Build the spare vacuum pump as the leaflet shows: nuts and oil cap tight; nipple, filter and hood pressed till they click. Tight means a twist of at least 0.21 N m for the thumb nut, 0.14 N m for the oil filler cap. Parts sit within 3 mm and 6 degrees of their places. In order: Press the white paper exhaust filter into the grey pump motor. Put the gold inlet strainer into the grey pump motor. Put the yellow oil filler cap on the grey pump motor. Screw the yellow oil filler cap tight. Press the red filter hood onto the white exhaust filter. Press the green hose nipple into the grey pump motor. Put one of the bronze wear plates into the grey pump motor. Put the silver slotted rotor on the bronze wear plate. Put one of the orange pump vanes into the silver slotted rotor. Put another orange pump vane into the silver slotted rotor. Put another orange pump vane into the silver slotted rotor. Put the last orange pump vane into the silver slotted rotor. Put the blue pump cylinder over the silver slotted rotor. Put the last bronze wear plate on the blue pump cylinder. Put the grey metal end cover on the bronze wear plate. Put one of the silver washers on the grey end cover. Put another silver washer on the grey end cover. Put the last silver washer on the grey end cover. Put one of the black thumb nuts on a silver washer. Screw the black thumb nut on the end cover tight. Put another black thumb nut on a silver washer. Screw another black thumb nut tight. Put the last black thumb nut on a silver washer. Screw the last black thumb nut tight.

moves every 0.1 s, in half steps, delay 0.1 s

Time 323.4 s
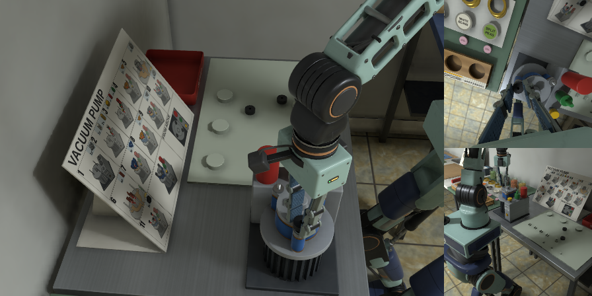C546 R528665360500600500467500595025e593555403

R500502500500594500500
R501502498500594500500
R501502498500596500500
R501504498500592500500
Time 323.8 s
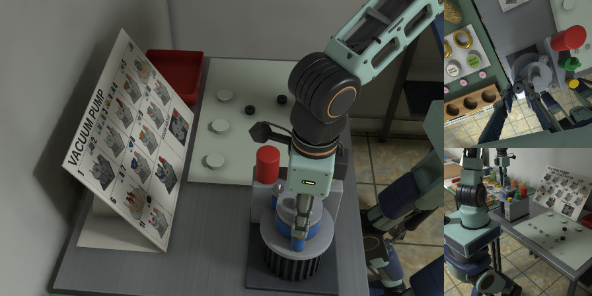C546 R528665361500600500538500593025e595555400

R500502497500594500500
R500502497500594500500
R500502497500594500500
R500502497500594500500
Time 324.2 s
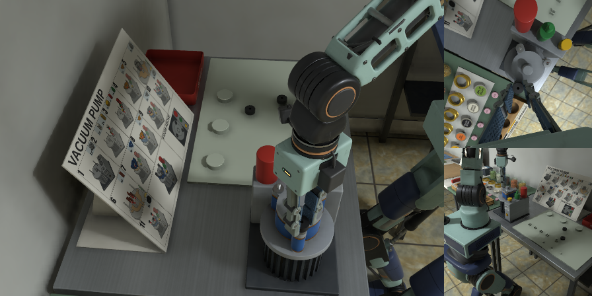C546 R528665361500600500589500545025e596555398

R500502497499594502500
R500504497499590502500
R498502496500584500500
R498502496500570500500
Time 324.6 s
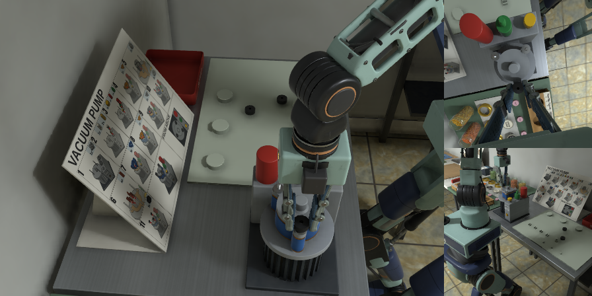C546 R528665361500600500598500479025e597555396

R498502496500552500500
R498502496500530500500
R498502496499512502500
hold
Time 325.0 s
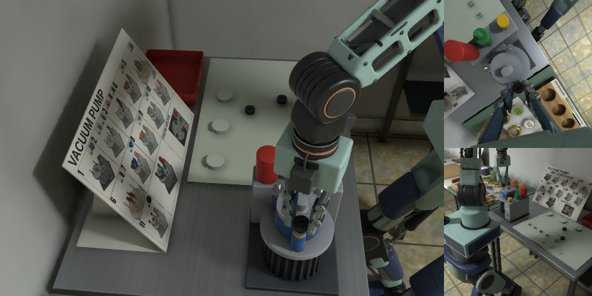C546 R528665361500600500589500455025e598555395

hold
R500500500500500500500
hold
hold
hold
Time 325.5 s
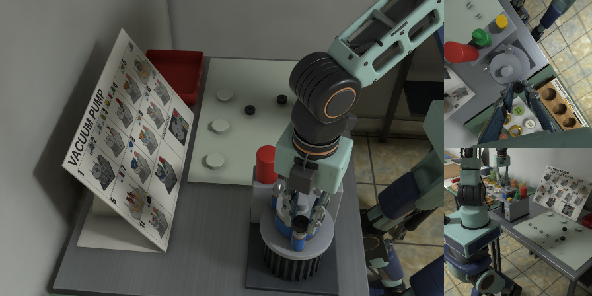C546 R528665361500600500589500454025e598555395

R498500499500500500515
R498500499500500500510
hold
hold
R502500501500496500500
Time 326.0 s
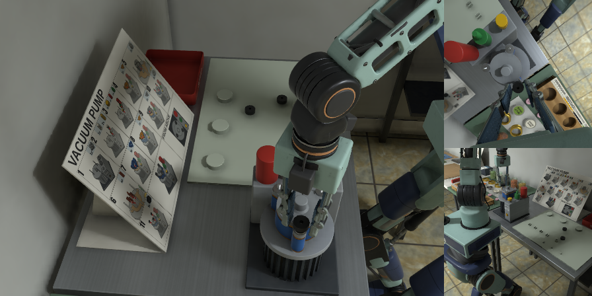C546 R528665361500600500589500454035e598555395

R500502500500484500500
R498502499500466500500
R497502497500446500500
R498500499500426500500
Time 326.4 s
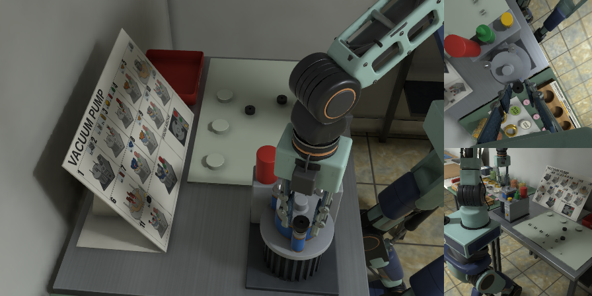C546 R528666361500600500596500471035e597555395

R500500500500412500500
R500500500500402500500
R500500500500398500500
R500500500500394500500
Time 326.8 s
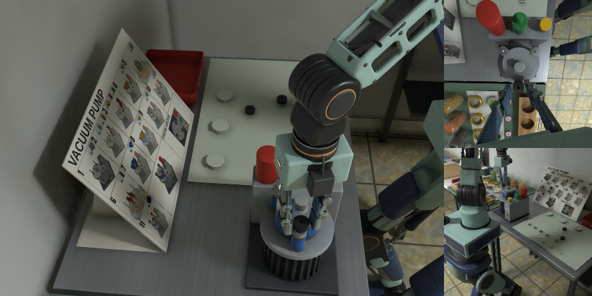C546 R528666361500600500593500538035e596555398

R500500500500396500500
R500500500498398499500
R500500500500396500500
R500500500500396500500
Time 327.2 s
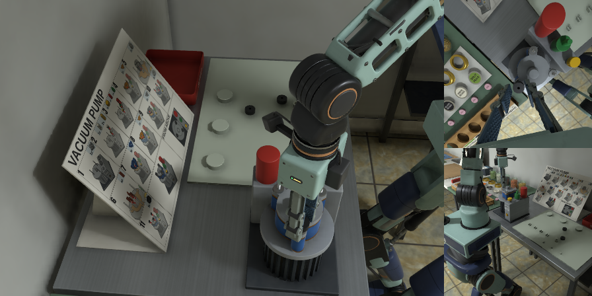C546 R528666361500600500538500592035e595555401

R501500498500398500500
R500500500500398500500
R499500502501396498500
R499500502501396498500
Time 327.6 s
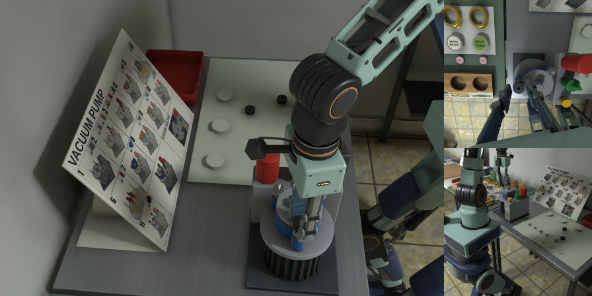C546 R528666360500600500462500592035e593555403

R500500500500398500500
R500500500500398500500
R500500500500396500500
R500500500500398500500
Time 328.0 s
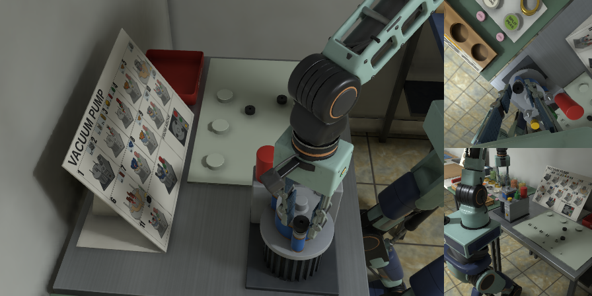C546 R528666360500600500408500539035e591555406

R502500501500398500500
R502500501500396500500
R500502500500396500500
R500502500500396500500
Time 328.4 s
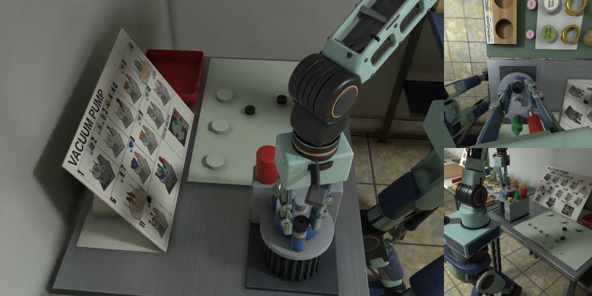C546 R528666360500600500407500462035e590555409

R500500500500396500500
R500500500500398500500
R500500500500406500500
R500500500500414500500
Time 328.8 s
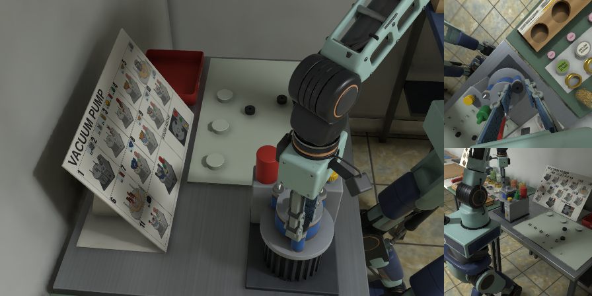C546 R528666361500600500460500408035e587556412

R500498500500434500500
R500500500500452500500
R500500500500474500500
hold
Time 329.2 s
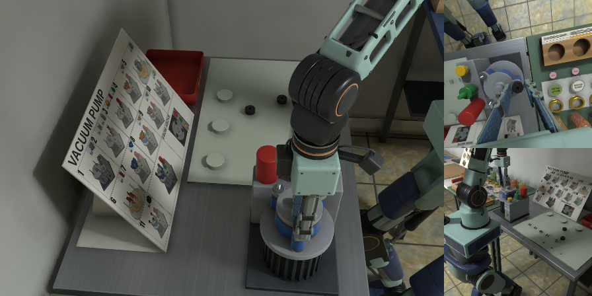C546 R528666361500600500504500400035e586557414

hold
R500500500500500500465
hold
hold
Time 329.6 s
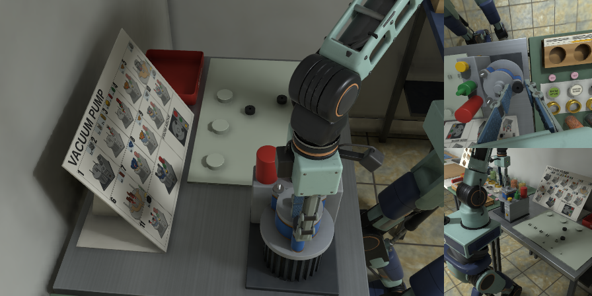C546 R529666361500600500506500400030e586557414

hold
hold
hold
R500500500500508500500
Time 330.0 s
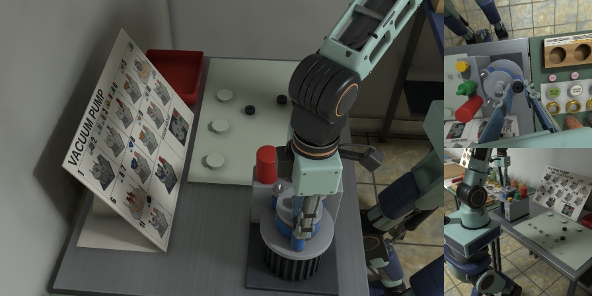C546 R529666361500600500506500400026e586557414

R500500500500524500500
R500502500500544500500
R500502500500564500500
R500502500500580500500
